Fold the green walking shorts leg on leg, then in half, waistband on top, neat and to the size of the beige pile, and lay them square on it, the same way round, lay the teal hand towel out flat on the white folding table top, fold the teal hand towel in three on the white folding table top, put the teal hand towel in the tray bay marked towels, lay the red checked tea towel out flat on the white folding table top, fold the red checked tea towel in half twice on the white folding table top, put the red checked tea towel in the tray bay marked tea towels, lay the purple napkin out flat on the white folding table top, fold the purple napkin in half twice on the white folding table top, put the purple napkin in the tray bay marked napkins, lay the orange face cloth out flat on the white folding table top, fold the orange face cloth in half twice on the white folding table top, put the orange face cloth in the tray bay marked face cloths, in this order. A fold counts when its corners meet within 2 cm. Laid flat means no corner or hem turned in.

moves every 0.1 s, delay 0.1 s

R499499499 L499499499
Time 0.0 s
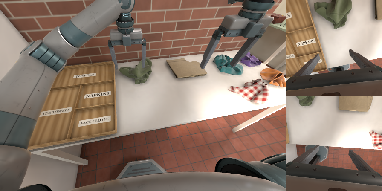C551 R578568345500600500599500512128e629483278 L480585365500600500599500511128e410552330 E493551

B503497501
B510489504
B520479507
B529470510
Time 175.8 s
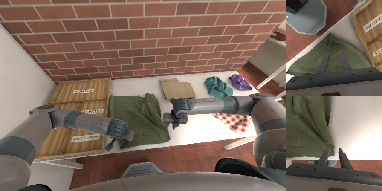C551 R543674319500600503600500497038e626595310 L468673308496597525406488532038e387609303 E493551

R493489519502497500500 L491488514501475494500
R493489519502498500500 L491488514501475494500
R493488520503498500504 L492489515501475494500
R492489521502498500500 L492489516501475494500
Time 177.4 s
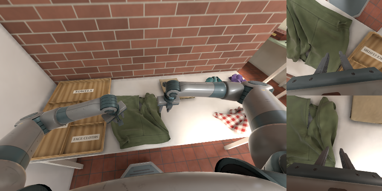C551 R534664347499599511600500508046e617588322 L457662330497598521431513429046e378611294 E493551

R491496522503498500500 L492496517501475494497
R491497522503498500500 L492497519501475494500
R492499521503498500503 L492498519500476494500
R494499515502498500500 L494499514500483496500
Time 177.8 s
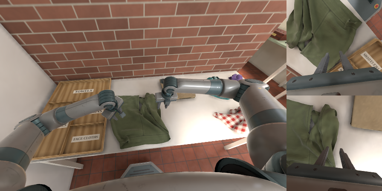C551 R531663354499599514599499511046e614587324 L455661336498598521454518413043e378613293 E493551

hold
R499499503 L499499502501496499500
R500499500500500500503
R500499500500500500503
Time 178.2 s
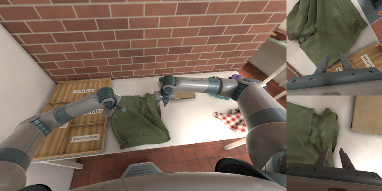C551 R530663356499599514599499512049e613587325 L454661338498598521462519409043e378613292 E493551

R500499499500500500495
hold
hold
hold
R497499506501499500500 L498499505500492498500
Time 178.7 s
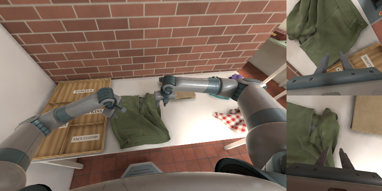C551 R530663356499599514599499512044e613587325 L454661338498598521462519409043e378613292 E493551

R495499513 L495499512501485496500
R492499519502498500500e489497508 L494500518501479495500
R492500521502498500500e488496509 L493501520502476494500
R492499522503498500500 L493500521502475494500
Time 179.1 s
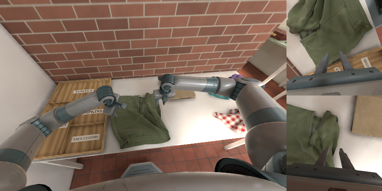C551 R529663361499599515599499513044e611587326 L452661342499598521477521405043e379614292 E493551

R492499522503498500500 L492499520502475493500
R491498521503497500500 L491498521502475493500
R491498522503497500500 L491499521502475493500
R491497522 L491499522502475494500
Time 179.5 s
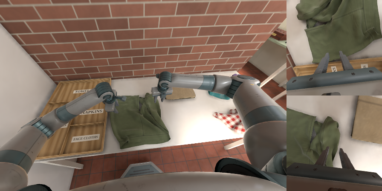C551 R526663367498598518599499516044e608586328 L450661348500597523505523403043e380616290 E493551

R492498524503498500500 L491499523502475494500
R492498524503498499500 L491499524502475494500
R491499524503498499500 L492499523502476494500
R491499524503498499500 L492498523502476494500
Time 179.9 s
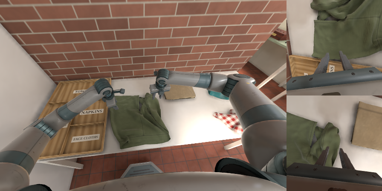C551 R524663375498598520598498518044e604586331 L447661356500597524532523408043e382618290 E493551

R490499524503498500500 L491498523502475494500
R490499524503498500500 L491498523503475494500
R491499523503497500500 L492499524503475494500
R491499524503497500500 L492499524502475494500
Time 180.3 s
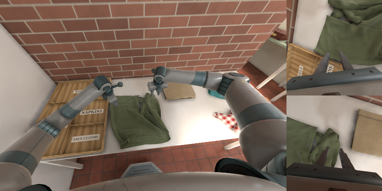C551 R520663384498597523598497520044e598586333 L444661364500596527560521423043e385621291 E493551

R491499525503498500500e484496508 L490499525502475493500
R491499525503498500500 L490499525502475493500
R490499525503498500500 L489499526502475494500
R490499524503498500500 L490498526502475494500
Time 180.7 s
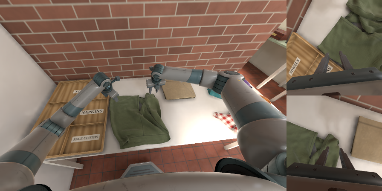C551 R517663392498597526597496523044e594585336 L441661372499596528580517442043e389622292 E493551

R490500523503498500500 L491497526502475494500
R490500523503498500500 L491497526503475494500
R490500523503497500500 L491498525503475494500
R490500523503497499500 L491499526503475494500
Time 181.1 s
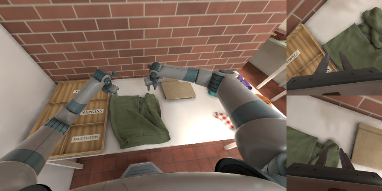C551 R515664398497596528597496525044e590585337 L439661380498596529592513463043e392622294 E493551

R491500522 L491499525502476494500
R491500520503498500500 L493499522502479495500
R493500516 L495499517502484496500
L497499511501490497500
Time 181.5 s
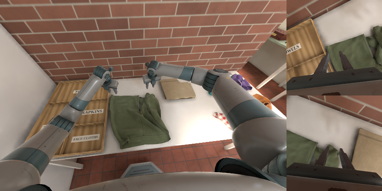C551 R512664405497595530596494527044e584585338 L436661387497595530599507488043e397623297 E493551

R498499504
hold
L500499499501499500500
hold
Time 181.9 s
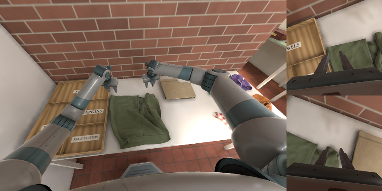C551 R511664407497595531596494527044e583585339 L436661390497595530600505494043e399623298 E493551

hold
R498506497499504500500
R495513494499509501503
R491523491498514501500
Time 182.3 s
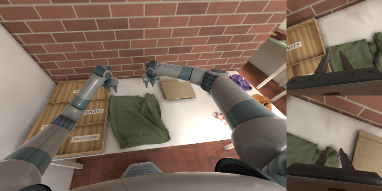C551 R510666407497595530597495524047e581586339 L436661390496595531600506494043e399623297 E493551

R489529490497518502494e476517499
R488531490497521502500
R491530491496522503500
R493529491497522503500
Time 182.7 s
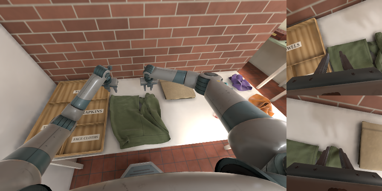C551 R507674405501596528600497507041e577590338 L436661390496595531600506494043e399623297 E493551

R497527493497520502500
R498526495498514502500
R500523498499508501503
R500521499
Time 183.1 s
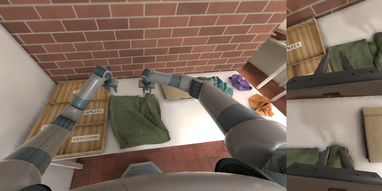C551 R506683403504597524599500487042e571596337 L436661390496595531600506494043e399623297 E493551

R501518500500501500496
R501515500
R501511499
R501507498
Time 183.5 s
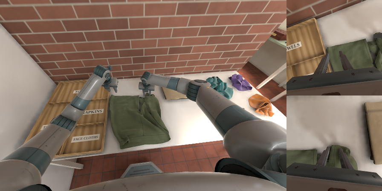C551 R506689403504597524599500485040e568599336 L436661390496595531600506494043e399623297 E493551

hold
hold
hold
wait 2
R500499499500500500492
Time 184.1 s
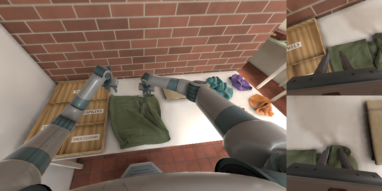C551 R506690403504597524599500485040e568601335 L436661390496595531600506494043e399623297 E493551

hold
R500499499500500500491
hold
hold
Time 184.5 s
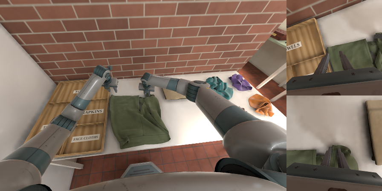C551 R506690403504597523599500485023e567601335 L436661390496595531600506494043e399623297 E493551

hold
R500498499500500500492
hold
R500499499500500500494
hold
